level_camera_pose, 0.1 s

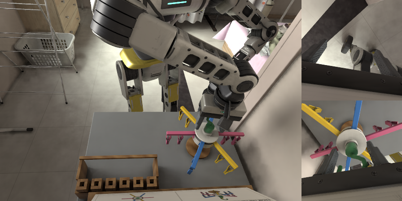R 223 459 311, 0 100 1, -99 0 10, 68. L 376 763 652, 0 100 0, -76 0 -65, 110. Base. Camera 1405, 6 74 66, 100 -7 0
R556615328500600501401500510068 L594691413500600500424500435110 B500500500

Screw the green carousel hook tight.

R556615328500600500406501466068
